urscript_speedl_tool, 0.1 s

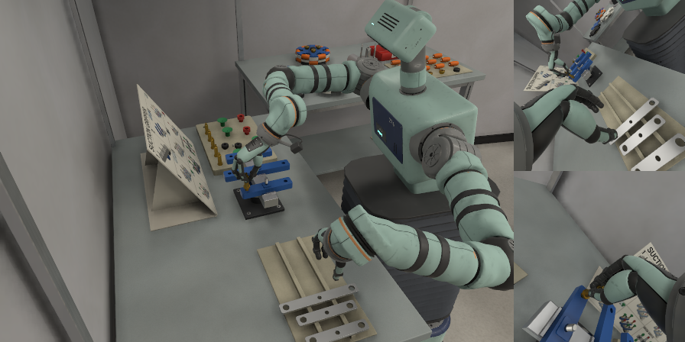R -42 607 812, -8 100 5, -95 -6 -30, 1, tips 13 32 104, 17 43 105, 4 50 106. L 125 607 522, 0 100 0, 30 0 -95, 44, tips 13 -11 105, 17 -67 106, 3 -68 105. Base. Camera 750, -2 58 81, 100 3 0

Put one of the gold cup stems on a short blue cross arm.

speedl(in_tool([0.004, 0.001, 0.021, 0.00, 0.00, 0.00]), a=5) # right
rq_move(255) # right
set_thumb([0.000, 0.000, 0.000]) # right
set_index([0.000, 0.000, 0.000]) # right
set_middle([0.000, 0.000, 0.000]) # right
speedl(in_tool([0.000, 0.000, 0.000, 0.00, 0.00, 0.00]), a=5) # left
rq_move(116) # left
set_thumb([0.000, 0.000, 0.000]) # left
set_index([0.000, 0.000, 0.000]) # left
set_middle([0.000, 0.000, 0.000]) # left
set_base([0.000, 0.000, 0.00])
